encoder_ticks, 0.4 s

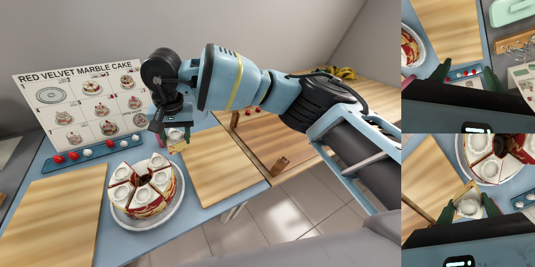R joints 122 8 -81 87 -88 99 83, 492 22 144, -1 0 -100, 7 100 0, 60. L joints 124 79 -68 107 99 -114 -166, 419 459 227, 0 0 -100, 27 96 0, 75. Torso joints 357. Base. Camera 211 -12 459, 68 -10 -72, -15 -99 0
3439,2142,1124,3039,1043,3174,2991,60,3464,2946,1271,3266,3172,751,162,75,357,0,0,2048

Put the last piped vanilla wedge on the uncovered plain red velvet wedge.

3457,2002,1118,2912,1042,3166,3480,52,3464,2946,1271,3266,3172,751,162,75,357,0,0,2048
